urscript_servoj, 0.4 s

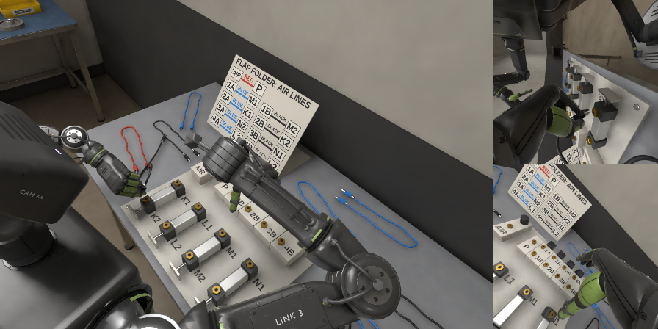R joints 94 37 -70 127 68 -104 82, 414 -100 250, 0 0 -100, 100 0 0, 96, tips 15 -12 123, 21 106 124, 4 106 125, -13 107 122, -28 104 102. L joints 105 96 -126 132 -50 38 52, 321 220 96, 61 -36 -71, 47 88 -4, 2, tips 15 -34 124, 17 -57 125, 7 -46 62, -10 -43 56, -22 -42 51. Torso joints 407. Base. Camera 15 -362 826, 58 40 -71, 61 -79 6
servoj([1.6331, 0.6493, -1.2132, 2.2170, 1.1886, -1.8224, 1.4355]) # right
rq_move(0) # right
set_thumb([0.015, -0.012, 0.123]) # right
set_index([0.021, 0.106, 0.124]) # right
set_middle([0.004, 0.106, 0.125]) # right
set_ring([-0.013, 0.107, 0.122]) # right
set_little([-0.028, 0.104, 0.102]) # right
servoj([1.8322, 1.6737, -2.2023, 2.3018, -0.8805, 0.6687, 0.9050]) # left
rq_move(248) # left
set_thumb([0.015, -0.034, 0.124]) # left
set_index([0.017, -0.057, 0.125]) # left
set_middle([0.007, -0.046, 0.062]) # left
set_ring([-0.010, -0.043, 0.056]) # left
set_little([-0.022, -0.042, 0.051]) # left
set_torso([0.407])
set_base([0.000, 0.000, 0.0000])

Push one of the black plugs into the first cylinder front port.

rq_move(255) # left
set_thumb([0.017, -0.048, 0.119]) # left
set_index([0.018, -0.043, 0.120]) # left
set_middle([0.007, -0.045, 0.062]) # left
set_ring([-0.010, -0.042, 0.056]) # left
set_little([-0.021, -0.041, 0.051]) # left
